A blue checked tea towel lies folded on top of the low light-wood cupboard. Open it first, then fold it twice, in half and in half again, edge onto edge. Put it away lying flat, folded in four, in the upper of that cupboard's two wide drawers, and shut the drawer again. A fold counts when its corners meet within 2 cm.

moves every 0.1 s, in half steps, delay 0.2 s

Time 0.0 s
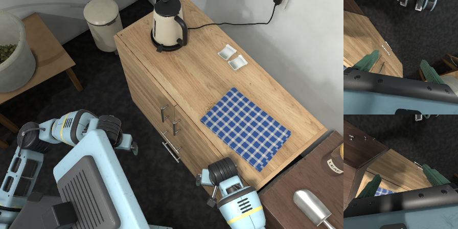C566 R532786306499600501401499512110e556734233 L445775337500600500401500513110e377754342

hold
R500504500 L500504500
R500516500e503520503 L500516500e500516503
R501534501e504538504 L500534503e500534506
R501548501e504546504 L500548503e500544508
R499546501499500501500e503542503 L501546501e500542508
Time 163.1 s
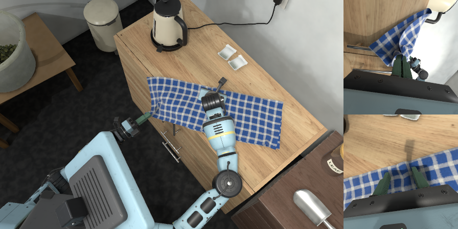C566 R541812415514577562595506471056e543780306 L467831398581486557489401492002e362848321

R500504500
hold
hold
hold
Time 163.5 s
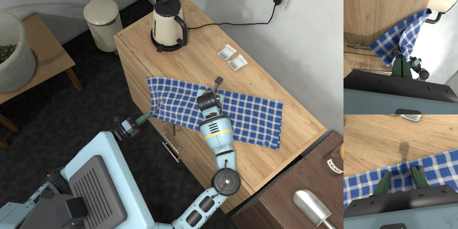C566 R540813415519577561596500471056e541779307 L467831398581486557489401492002e362848321

hold
hold
hold
hold
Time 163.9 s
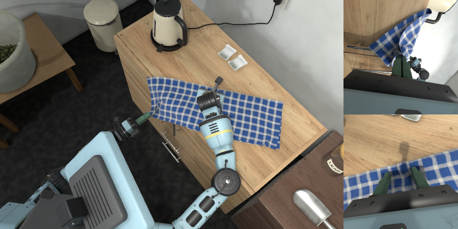C566 R540813415519577561596500471056e542779307 L467831398581486557489401492002e362848321

hold
hold
hold
R500506500
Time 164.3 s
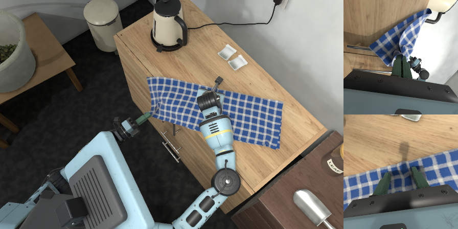C566 R540813415519577561596500471056e542779307 L467831398581486557489401492002e362848321

hold
R500508500
R500508500500500500490
R500508500500500500490
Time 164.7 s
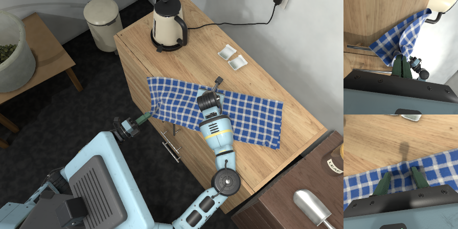C566 R540813416519577561596500471056e542779307 L467831398581486557489401492002e362848321

R501510501497500500496
R503510500497500500503
R503510500497500500492
R503510500499500499490
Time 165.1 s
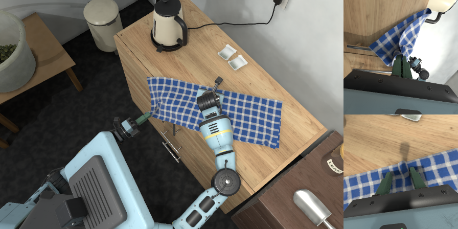C566 R540813416519577561596500471049e542779307 L467831398581486557489401492002e362848321

hold
R503508500499500501503
R503510500499500501493
R501510501497500500490
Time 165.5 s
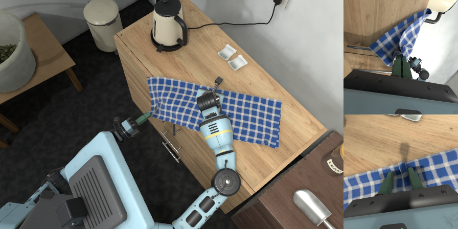C566 R540813416519577561596500471040e542779307 L467831398581486557489401492002e362848321

hold
hold
R503510500500500500493
hold
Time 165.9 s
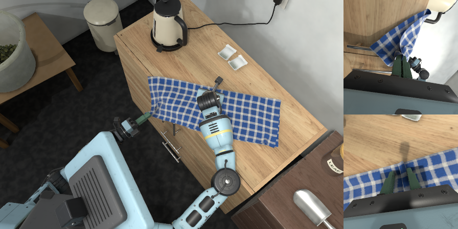C566 R540813416519577561596500471033e541779307 L467831398581486557489401492002e362848321

hold
hold
R500510500497500500491
R501510501
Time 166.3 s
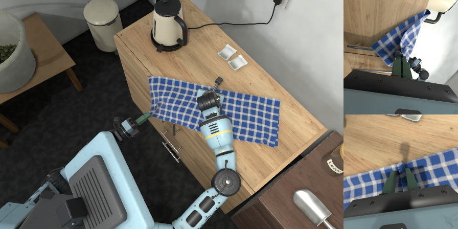C566 R540813416518577561596500471026e542779307 L467831398581486557489401492002e362848321

hold
hold
R500508500499500501493
hold
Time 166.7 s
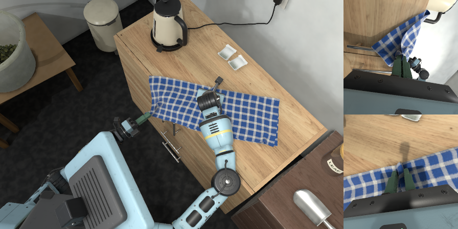C566 R540813416519577561596500471018e542779307 L467831398581486557489401492002e362848321

R500510500
hold
R500510500499500499493
R500510500499500499493
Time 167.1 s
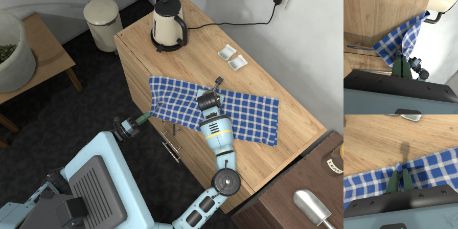C566 R540813416518577561596500471013e542779307 L467831398581486557489401492002e362848321

R500510500497500500495
R501510501499500501495
R500510500499500501495
hold
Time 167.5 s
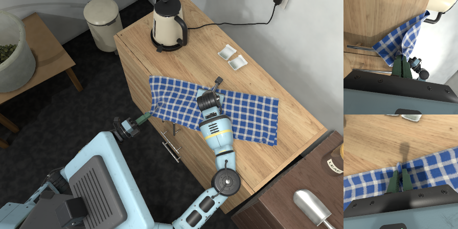C566 R540813416519577561596500471003e542779307 L467831398581486557489401492002e362848321

hold
hold
R501508501
hold
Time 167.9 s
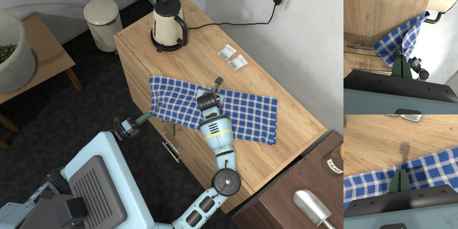C566 R540813416519577561596500471003e542779307 L467831398581486557489401492002e362848321

hold
hold
hold
hold
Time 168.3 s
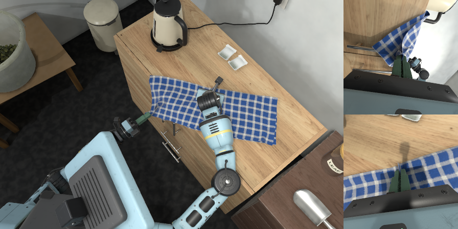C566 R540813416519577561596500471003e542779307 L467831398581486557489401492002e362848321

hold
hold
hold
hold
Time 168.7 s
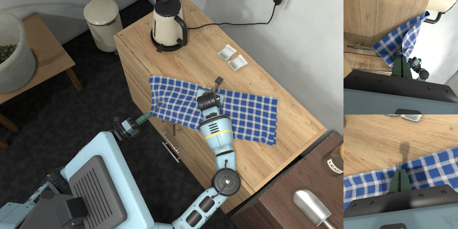C566 R540813416519577561596500471003e542779307 L467831398581486557489401492002e362848321

hold
hold
hold
hold
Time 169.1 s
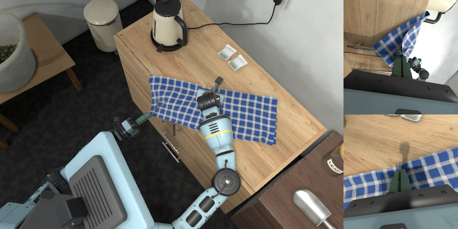C566 R540813416519577561596500471003e542779307 L467831398581486557489401492002e362848321

hold
hold
hold
hold
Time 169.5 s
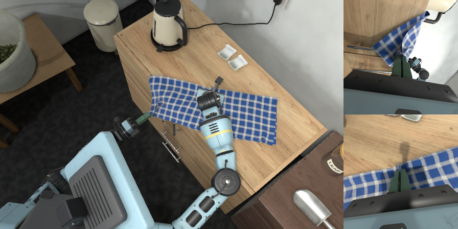C566 R540813416519577561596500471003e542779307 L467831398581486557489401492002e362848321

hold
hold
hold
hold
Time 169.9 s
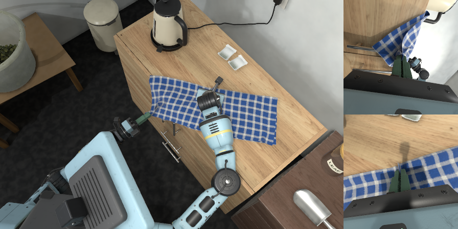C566 R540813416519577561596500471003e542779307 L467831398581486557489401492002e362848321

hold
hold
hold
hold
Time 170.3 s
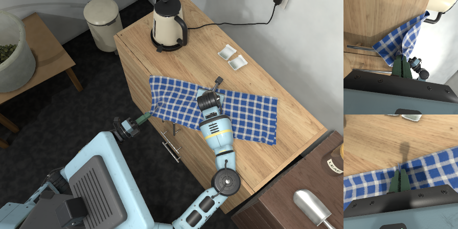C566 R540813416519577561596500471003e542779307 L467831398581486557489401492002e362848321

hold
hold
hold
hold
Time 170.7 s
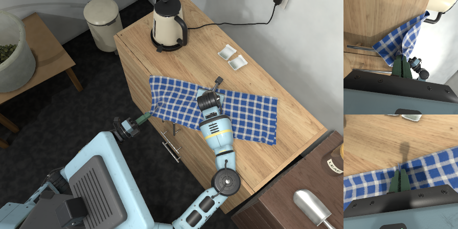C566 R540813416519577561596500471003e542779307 L467831398581486557489401492002e362848321

hold
hold
hold
hold
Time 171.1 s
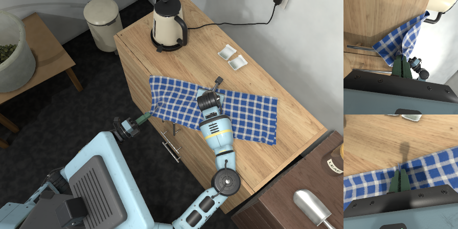C566 R540813416519577561596500471003e542779307 L467831398581486557489401492002e362848321

L501510504500500500519
L498518504500500500531
L483516494497498503500
L464514482496496507524
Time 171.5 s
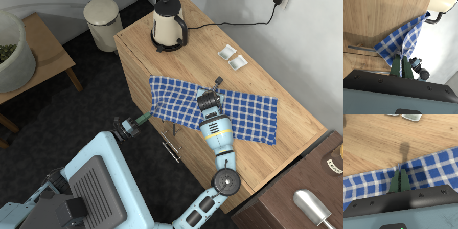C566 R540813416519577561596500471003e542779307 L467832399581486557489401492014e362848321

L446512471494496508500
L439510464493496510505
L450508470494496508500
L468506481
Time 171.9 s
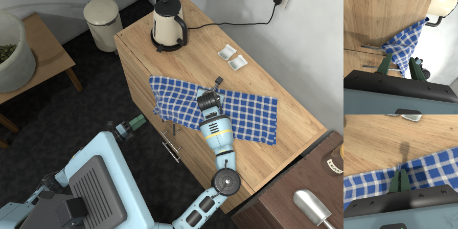C566 R540813416518577561596500471003e542779307 L458835394580493560494400496050e356852316

L486502491499500501500
L496502498
hold
hold
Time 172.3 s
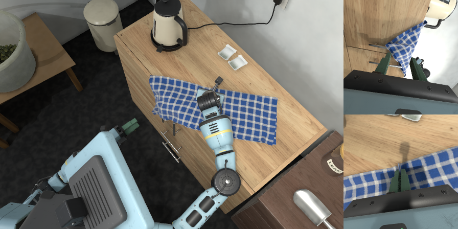C566 R540813416519577561596500471003e542779307 L452836390579497561497400498050e348855312

hold
hold
hold
hold
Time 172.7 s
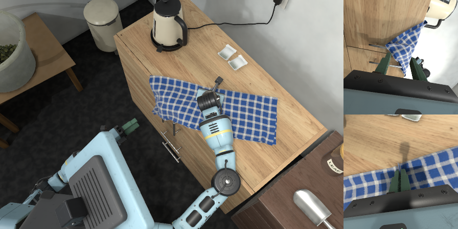C566 R540813416519577561596500471003e542779307 L452836390579497561497400498050e348855312

hold
hold
hold
L501502501
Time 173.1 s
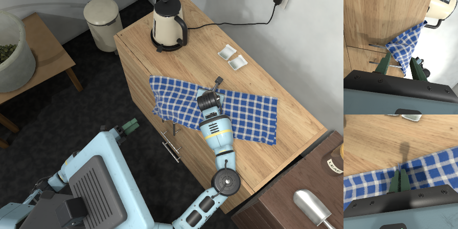C566 R540813416519577561596500471003e542779307 L452836390579496561497400498050e348855312

hold
L501500501
hold
hold
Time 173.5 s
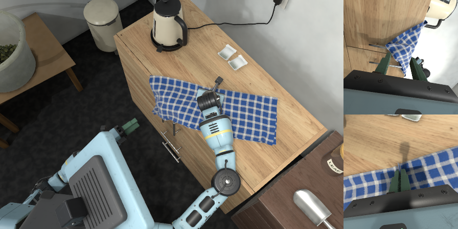C566 R540813416519577561596500471003e542779307 L452836390579496561497400498050e348855312

hold
hold
hold
hold
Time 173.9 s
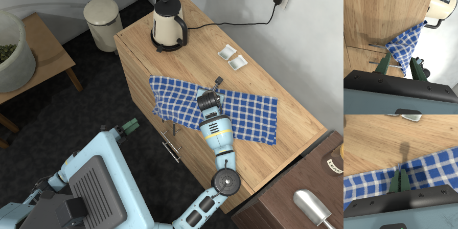C566 R540813416519577561596500471003e542779307 L452836390579496561497400498050e348854312

hold
hold
hold
hold
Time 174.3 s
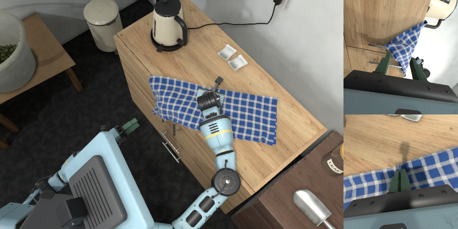C566 R540813416519577561596500471003e542779307 L452836390579496561497400498050e348854312

hold
hold
hold
hold
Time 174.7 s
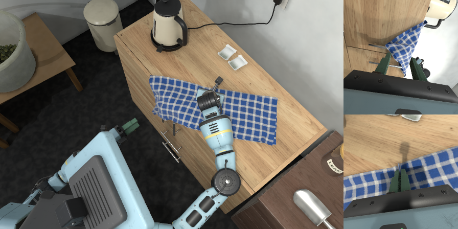C566 R540813416519577561596500471003e542779307 L452836390579496561497400498050e348854312

hold
hold
hold
hold
